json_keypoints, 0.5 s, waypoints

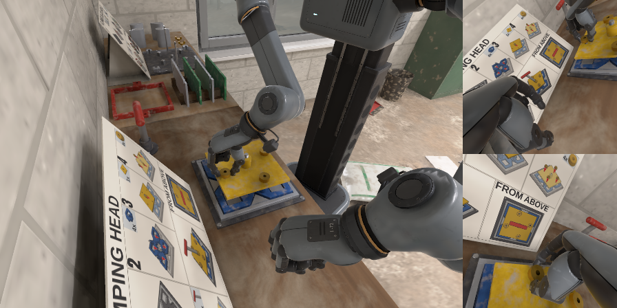R 608 56 863, 0 1 -100, 65 -76 -1, 9, tips 15 28 123, 25 63 124, 6 44 64, -13 42 58. L 686 328 915, 0 0 -100, -57 82 0, 24, tips 17 -19 124, 26 -74 125, 6 -44 75, -13 -41 66. Camera 906 402 1324, -51 -55 -66, -75 66 2
{"right": {"points": [608.4, 55.3, 983.0, 598.9, 67.5, 863.1, 618.0, 44.9, 863.0], "thumb": [14.9, 27.5, 123.0], "index": [24.9, 62.7, 124.4], "middle": [5.6, 44.3, 64.5], "ring": [-13.4, 41.6, 57.6]}, "left": {"points": [686.5, 327.4, 1034.6, 673.9, 345.5, 914.7, 698.8, 309.7, 914.6], "thumb": [16.7, -18.6, 123.6], "index": [26.0, -73.7, 124.6], "middle": [5.6, -43.7, 74.7], "ring": [-13.1, -40.5, 66.3]}}

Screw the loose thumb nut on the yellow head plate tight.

{"right": {"points": [607.8, 57.6, 985.0, 603.9, 67.1, 865.0, 611.8, 48.7, 865.0], "thumb": [20.2, 45.4, 117.9], "index": [24.1, 46.1, 118.0], "middle": [5.6, 45.1, 63.2], "ring": [-13.3, 41.5, 57.6]}, "left": {"points": [686.4, 327.8, 1034.5, 674.1, 345.9, 914.5, 699.0, 309.6, 914.6], "thumb": [16.6, -18.8, 123.6], "index": [25.7, -73.6, 124.6], "middle": [5.6, -43.7, 74.8], "ring": [-13.3, -40.5, 66.4]}}
